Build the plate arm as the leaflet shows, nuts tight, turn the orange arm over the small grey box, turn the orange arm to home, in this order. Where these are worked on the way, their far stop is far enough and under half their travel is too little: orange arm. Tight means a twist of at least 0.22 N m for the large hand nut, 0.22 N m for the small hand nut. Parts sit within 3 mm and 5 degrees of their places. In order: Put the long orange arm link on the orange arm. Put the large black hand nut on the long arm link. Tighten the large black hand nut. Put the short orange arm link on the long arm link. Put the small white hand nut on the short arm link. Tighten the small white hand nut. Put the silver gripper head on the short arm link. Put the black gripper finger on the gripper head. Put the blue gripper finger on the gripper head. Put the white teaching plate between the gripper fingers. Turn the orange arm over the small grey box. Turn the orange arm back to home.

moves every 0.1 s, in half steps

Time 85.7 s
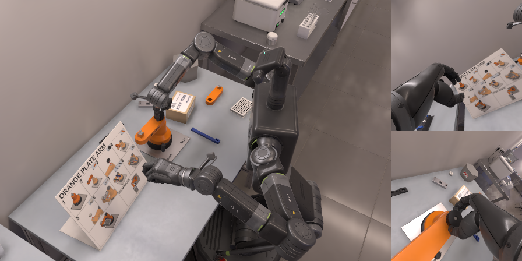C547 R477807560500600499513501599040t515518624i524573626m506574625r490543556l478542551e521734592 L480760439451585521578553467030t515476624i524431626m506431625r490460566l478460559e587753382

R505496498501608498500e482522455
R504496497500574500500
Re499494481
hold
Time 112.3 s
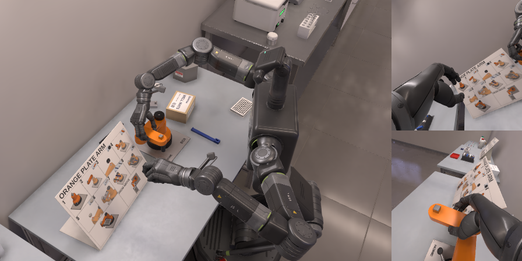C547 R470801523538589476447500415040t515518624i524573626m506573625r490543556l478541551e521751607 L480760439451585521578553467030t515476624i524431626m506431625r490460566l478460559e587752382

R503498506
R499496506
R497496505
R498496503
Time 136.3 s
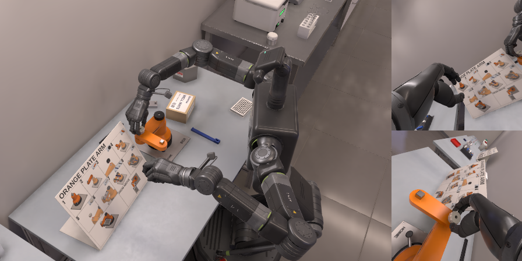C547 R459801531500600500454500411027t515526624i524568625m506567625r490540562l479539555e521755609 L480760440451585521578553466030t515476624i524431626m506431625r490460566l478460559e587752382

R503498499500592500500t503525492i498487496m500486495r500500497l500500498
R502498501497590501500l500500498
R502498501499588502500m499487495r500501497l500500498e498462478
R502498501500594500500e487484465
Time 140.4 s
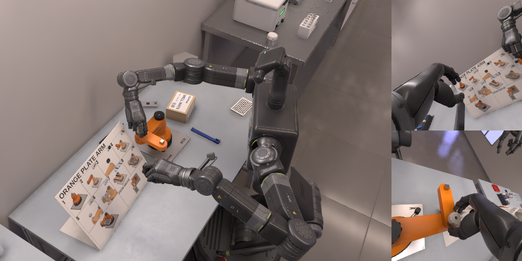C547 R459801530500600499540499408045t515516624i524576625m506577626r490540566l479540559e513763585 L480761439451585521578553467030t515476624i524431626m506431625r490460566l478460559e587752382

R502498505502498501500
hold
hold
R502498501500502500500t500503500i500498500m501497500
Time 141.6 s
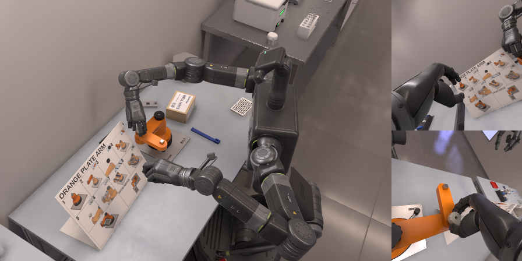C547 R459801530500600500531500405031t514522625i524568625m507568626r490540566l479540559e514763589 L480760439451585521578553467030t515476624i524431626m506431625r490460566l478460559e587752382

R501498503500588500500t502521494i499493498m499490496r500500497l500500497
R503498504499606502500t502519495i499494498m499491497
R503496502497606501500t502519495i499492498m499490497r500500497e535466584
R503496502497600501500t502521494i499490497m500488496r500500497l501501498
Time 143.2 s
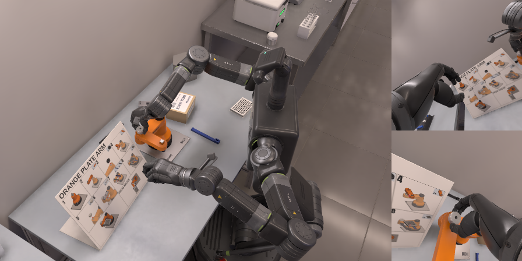C547 R459801530500600499428501569027t514525624i524567625m507567625r490541556l478542551e515746581 L481760439451585521578553467030t515476624i524431626m506431625r490460566l478460559e587752382

R501496503501598498500
R502496501501556498500
hold
R503496504
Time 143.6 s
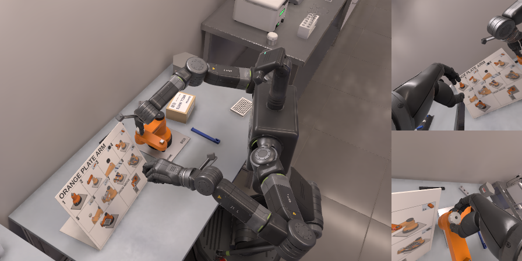C547 R459801530500600500475500597027t514525624i524567625m507567626r490543556l478542551e514750568 L480760439451585521578553467030t515476624i524431626m506431625r490460566l478460559e587752382

Rt504523493i498490497m499488495
Rt503515496i499494498m499492497
R501496503500498500500t501505499i500498499m500497499
R501496503500494500500t499500500i501500500m501501500
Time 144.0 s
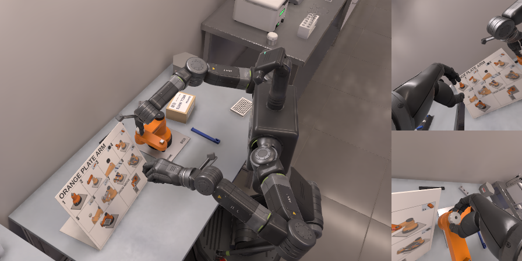C547 R459801530500600500475500597028t514524624i524567625m506567626r490543556l478542551e514750568 L480760439451585521578553467030t515476624i524431626m506431625r490460566l478460559e587752382

R502496501500482500500t499499500i500501500m501502500
R502498501500466500500t500499500i500502500m500502500e502482524
R502498501500434500500t500499500i500503500m500502500
R501498503500404500500t500496500i500505500m500506500r500499501l500499501
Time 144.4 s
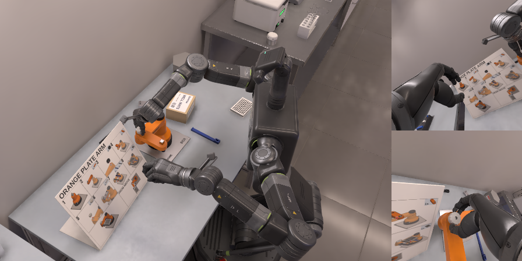C547 R459800530500600500454500589033t514522624i524570625m507570626r490543556l478542551e514747574 L480760439451585521578553467030t515476624i524431626m506431625r490460566l478460559e587752382

R503500504500384500500t500494500i500507501m500507500r500499502
R503498504497380501500t501495500i500505500r500498506l501498505e519494609
R503498502497380501500r500499504l501499504
R502498501499380502500l501498504e526512600
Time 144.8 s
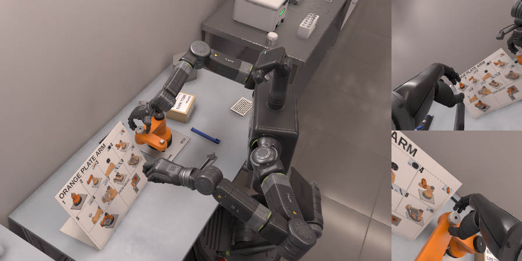C547 R459801530500600500408500540044t514517624i524576625m507577626r490541560l478540554e518746595 L480760440451585521578553467030t515476624i524431626m506431625r490460566l478460559e587752382

R502498501500382500500r500500502l500500504
R502498501498384499500
R501500503498392499500r500500502l500500502
R498498503497400501500r500500502
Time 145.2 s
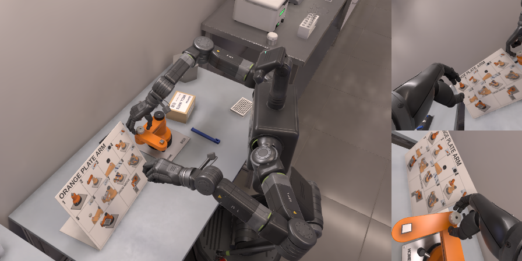C547 R459800530500600501407501464045t515516624i524576625m507577626r490541563l478539559e522751609 L481760439451585521578553467030t515476624i524431626m506431625r490460566l478460559e587752382

R499498502497406501500r500500502l501500501
R499498502497406501500r500500502
R499500502500404500500
R499500502500400500500r500499501
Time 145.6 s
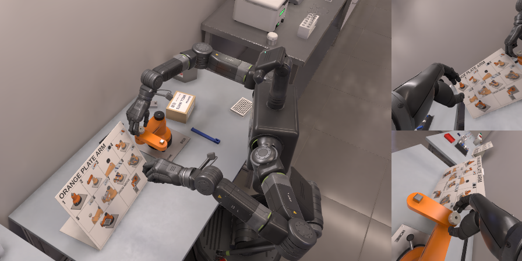C547 R459800530500600500453500412045t515516624i524576625m507577626r490541565l479539560e521760609 L480760439451585521578553467030t515476624i524431626m506431625r490460566l478460559e587752382

R500498500500394500500
R502498501499392502500
R502498501499394502500
R502500501500414500500
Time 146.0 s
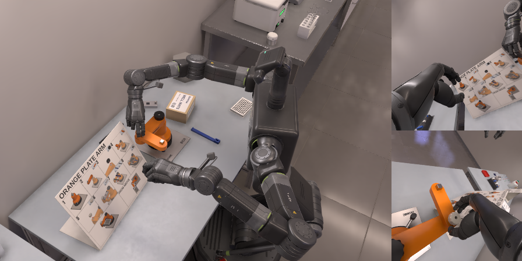C547 R459801530500600499521500402045t515516624i524576625m507577626r490540566l479539560e515765593 L480760439451585521578553467030t515476624i524431626m506431625r490460566l478460559e587752382

R502498501500452500500
R503498504
R503498506502498501500
hold
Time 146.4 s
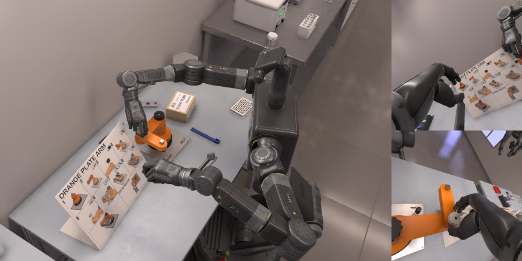C547 R459801530500600499541499409045t515516624i524576625m507577626r490540566l479539560e513764585 L480760439451585521578553467030t515476624i524431626m506431625r490460566l478460559e587752382

Rt500503500i500498500m500497499
R500498500500502500500t500505500i500495500m500494499
R500498500500504500500t500505500m500495500
R502498501500506500500t500505500i500496500m500496500
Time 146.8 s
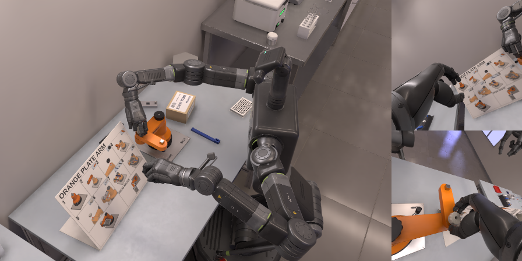C547 R459801530500600500540500408037t515520624i524572625m507572625r490540566l479539560e513763585 L480760439451585521578553467030t515476624i524431626m506431625r490460566l478460559e587752382

R503498504500506500500t500504500i500496500m500495500
R503498504500506500500t500504500i500496500m500495500
R501498503499508502500t500499500i500496500m500495500
R502498501500510500500t500499500i500496500m500501500
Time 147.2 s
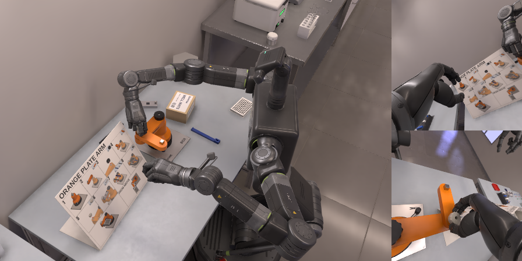C547 R459801530500600500536500407030t515523625i524568625m507568626r490540566l479539560e514764587 L480760439451585521578553467030t515476624i524431626m506431625r490460566l478460559e587752382

R501498503500518500500t501510498i499497499m499496498r500500499l500500499e506496526
R501498503500548500500t502521495i498493498m499491497r500500497l500500497
R501498503500584500500t502523494i498492498m499490497
R503498504499604502500t502519495m500491497r500500497l501500497
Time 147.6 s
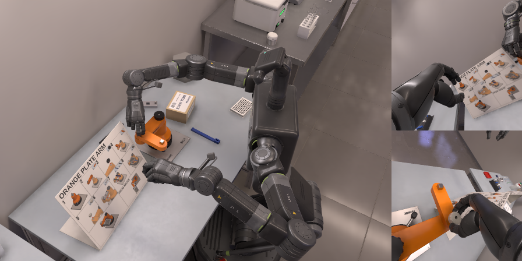C547 R459801530500600500516500401027t515525624i524567625m506567625r490540564l479539558e516764597 L480761439451585521578553467030t515476624i524431626m506431625r490460566l478460559e587752382

R503498502497606501500i499490498r500500497e533478585
R502498501497602501500t502520494i499489497m500490496r500500497l501501498
R502498501498596499500t502522493i498488496m500488495r500500497l500500498
R502498501500594500500t503525492i498487496m500487495l500500498
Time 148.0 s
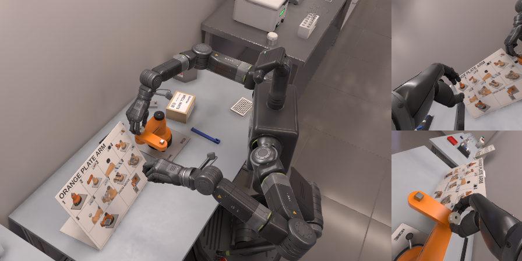C547 R459801530500600500443500418027t514525624i524567625m506567625r490540560l479540555e522759610 L480760439451585521578553467030t515476624i524431626m506431625r490460566l478460559e587752382

R502498501500596500500t503526491r500501497l500500498
R502498501500596500500m499487495l500501498
R502498501500602500500
R502498501500612500500
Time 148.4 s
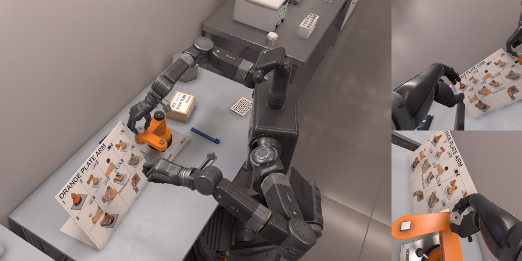C547 R459801530500600499405500467026t513526624i524567625m506567625r490541557l479540552e522751608 L480760439451585521578553467030t515476624i524431626m506431625r490460566l478460559e587752382

R501498503501620498500i498487496r499501499l500501499
R501496503501622498500
R501496503501624498500
R501496503503624499500t504526492r500502499e478496384
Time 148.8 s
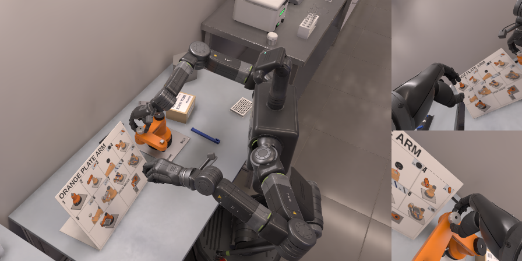C547 R459801530500600499410501544026t514526624i524567625m506567625r490541556l478541551e516748592 L480760439451585521578553467030t515476624i524431626m506431625r490460566l478460559e587752382

R501496503503624499500
R501496503501624498500
R502496501501600498500
R503496502501554498500
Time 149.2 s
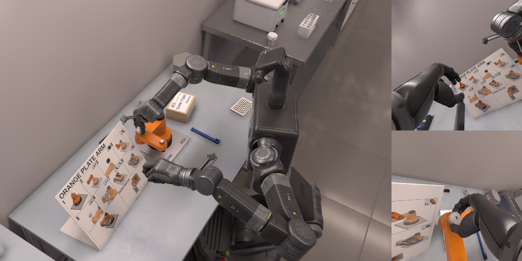C547 R459801530499600499461501592026t513525624i524567625m506567625r490543556l478541551e514751571 L480760439451585521578553467030t515476624i524431626m506431625r490460566l478460559e587752382

hold
hold
hold
R503496502500502500500
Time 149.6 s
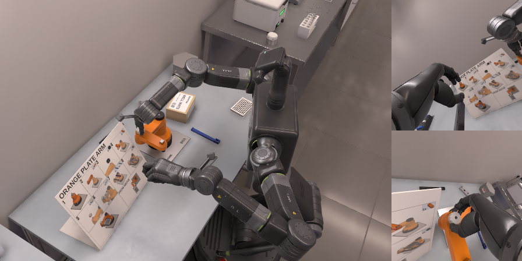C547 R459801530500600500474500597026t514525624i524567625m506567625r490543556l478541551e513751569 L480760439451585521578553466030t515476624i524431626m506431625r490460566l478460559e587752382

hold
R503496502500500500500t502514497i499493499m500494498
R502496501500496500500t499500500i500499500m500499500
R501496503500488500500t500499500i500501500m500501500
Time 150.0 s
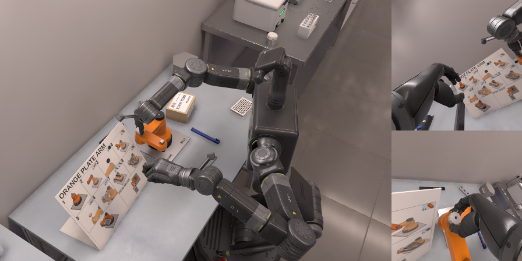C547 R459801530500600500473500596029t514524625i524568625m506568625r490543556l478541551e513751569 L480760439451585521578553467030t515476624i524431626m506431625r490460566l478460559e587752382

R502498501500476500500t500499500i500501500m500501500e502488517
R502498501500452500500t500499500i500502500m500502500
R501498503500418500500t500498500i500502500m500503500
R501498503500392500500t500492500i500509500m500509500r500498504l500500502e510482597
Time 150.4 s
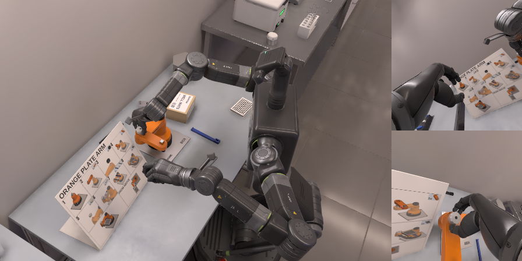C547 R459801530500600500446500584033t514523625i524570625m506570625r490543556l478541551e514749577 L480760439451585521578553467030t515476624i524431626m506431625r490460566l478460559e587752382

R503498504500382500500t501493500i500507500m500509500r500499504l500499503
R503498504500382500500t501496500i500504500m500505500r500498507l501498506
R501498503497380501500e524510603
R502498501497382501500m501499500r500499505l500500503
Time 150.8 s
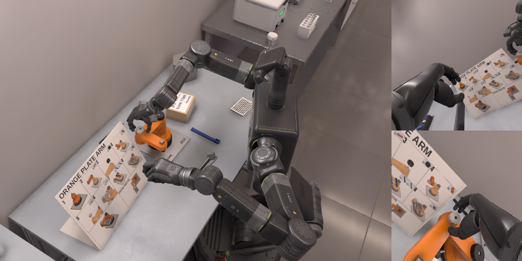C547 R459801530500600500402500521046t515516625i524577626m506578625r490540563l479539557e518748597 L480760440451585521578553467030t515476624i524431626m506431625r490460566l478460559e587752382

R502498501498384499500r500500502l500500502
R501500503500390500500m500499500r500500502e522532563
R498498503497396501500
R499498502497402501500l500500501
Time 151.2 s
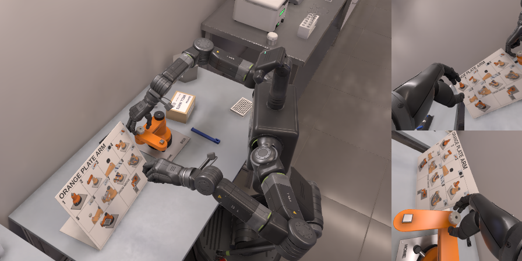C547 R459801530500600501414500449046t515516625i524577626m506577625r490540566l478539559e522753610 L480760439451585521578553467030t515476624i524431626m506431625r490460566l478460559e587752382

R499498502497404501500
R499498502498406499500
R499500502498404499500
R499498502500396500500
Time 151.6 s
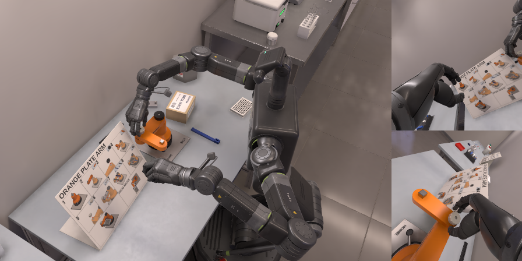C547 R459800530500600500468500405046t515516625i524577626m506577625r490540566l478539559e520762608 L480760439451585521578553467030t515476624i524431626m506431625r490460566l478460559e587752382

R502500501499392502500
R502498501499396502500
R502500501500402500500
R502498501500432500500
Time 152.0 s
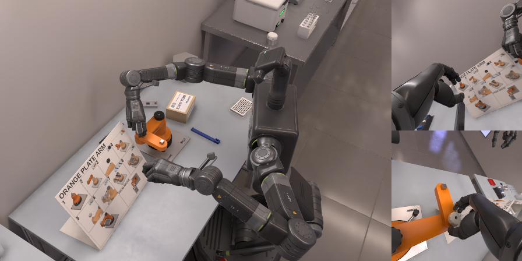C547 R459801530500600499534499406046t515516625i524577626m506577625r490540566l478539559e514765590 L480760439451585521578553467030t515476624i524431626m506431625r490460566l478460559e587752382

R502498501502468501500
R502498505
hold
hold
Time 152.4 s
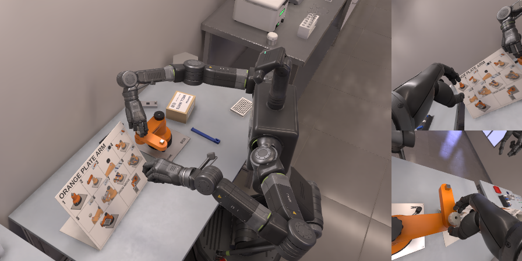C547 R459801530500600500541500409046t515516625i524577626m506577625r490540566l478539559e513764585 L480760440451585521578553466030t515476624i524431626m506431625r490460566l478460559e587752382

R502498501500500500500
Rt500503500i500497500m500498500
R502498501500502500500t500505500i500494500m500495500
R502498501500504500500t500506500m500495500
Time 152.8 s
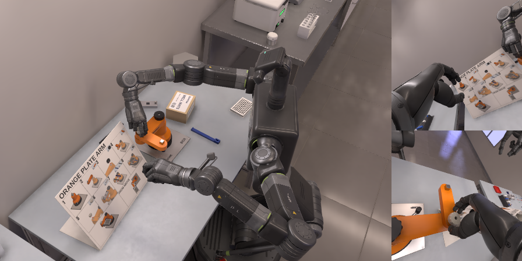C547 R459801530500600500540500408038t515520625i524572626m506573625r490540566l478539559e513764584 L480760439451585521578553467030t515476624i524431626m506431625r490460566l478460559e587752382

R503498504500506500500t500505500i500494500m500495500
R503498504500506500500t500505500i500494500m500495500
R501498503500506500500t500505500i500494500m500495500
R502498501500508500500t500501500i499499500m500495500
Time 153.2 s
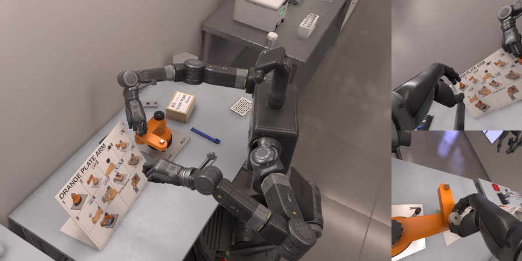C547 R459800530500600500537500407030t515523625i525568626m506568626r490540566l478539559e513764586 L480760439451585521578553467030t515476624i524431626m506431625r490460566l478460559e587752382

R502498501500510500500t500505499i499496499m500498499
R501500503499516502500t501516496i498492498m500494498r500500498l501500498
R501500503500548500500t503522494i499489497m500492496r500500497e514504561
R501498503500584500500r500500497l501500497
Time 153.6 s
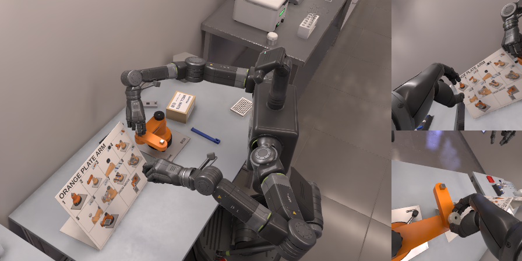C547 R459801530500600500523500403027t514525624i524567626m506567625r490540564l479539558e515765592 L480760439451585521578553467030t515476624i524431626m506431625r490460566l478460559e587752382

R501498503500606500500t503522494i498488497m500491497r500500497
R503498504497610501500t503524492i498486496m499489496r500500497l501500498e532480587
R503498502497604501500t504527492i498485496m499488496r500500497l500500498
R502498501499600502500t504528491i498484495m499487495r500500497l500500498
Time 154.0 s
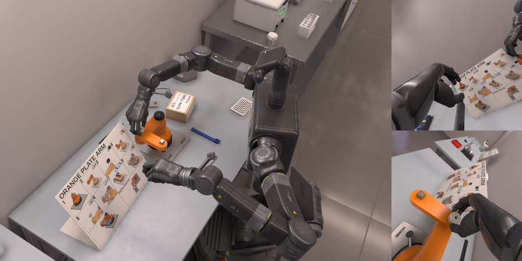C547 R459801530500600500448500415026t514526624i525567626m506567625r490540560l479539555e521762609 L480760439451585521578553467030t515476624i524431626m506431625r490460566l478460559e587752382

R502498501500598500500t505527491i497484495m500487495l500500498
R502498501500600500500r500501497l500501498e502462497
R501498503500600500500
R502498501500606500500
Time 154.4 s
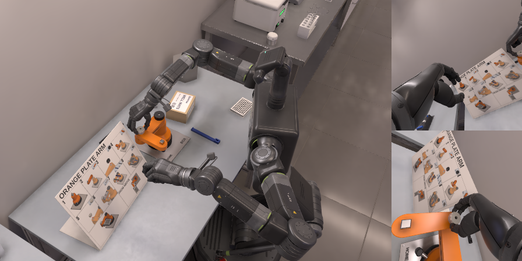C547 R459801530500600499410500456026t514526624i524567626m506567625r490541557l479540552e522755609 L480760439451585521578553467030t515476624i524431626m506431625r490460566l478460559e587752382

R501498503500616500500r499501499l500501499
R502498501500620500500e471472413
R501498503503622499500
R501498503503624499500r500502499l500501499
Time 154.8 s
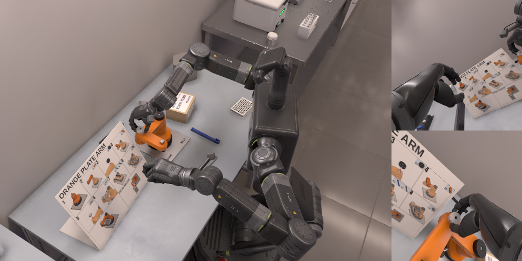C547 R459801530500600499409501541026t514526624i524567626m506567625r490542556l478541552e517750596 L480760439451585521578553467030t515476624i524431626m506431625r490460566l478460559e587752382

R501498503503624499500e478496380
R501498503501622498500e486494378
R501496503501620498500
R502496501501586498500
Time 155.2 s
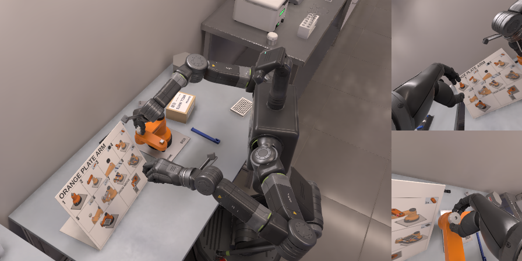C547 R459801530500600499465501594026t514526624i524567626m506567625r490543556l478542551e514750574 L480760439451585521578553467030t515476624i524431626m506431625r490460566l478460559e587752382

R503498502503544499500
hold
Rt505526491i498485495m499489496
Rt504520494i498488496m500492497
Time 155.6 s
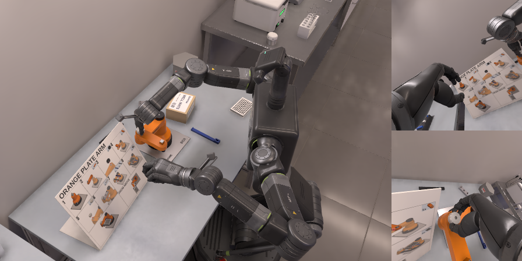C547 R459801530500600500475500597026t515525624i525567626m506566625r490543556l478542551e514751568 L480760439451585521578553467030t515476624i524431626m506431625r490460566l478460559e587752382

Rt502512497i499493498m500495498
R502496501500498500500t500502500i499499500m500499500
R502496501500490500500t499500500i500501500m500501500
R502498501499478502500t500499500i500501500m500501500
R502498501499458502500t500499500i500501500m500502500
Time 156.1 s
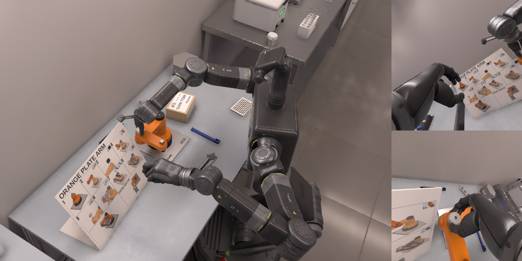C547 R459801530500600500469500595030t515523625i525569626m506568625r490543556l478542551e514751570 L480760439451585521578553467030t515476624i524431626m506431625r490460566l478460559e587752382

R501498503498424499500t500498500i500502500m500502500
R501498503498396499500t500494500i499507500m500507500r500498502l500499502e508480592
R503498504500384500500t500493499i499508499m500510499r500499504
R503498504499382502500t500495500i499505500m500506500r500497504l501498505
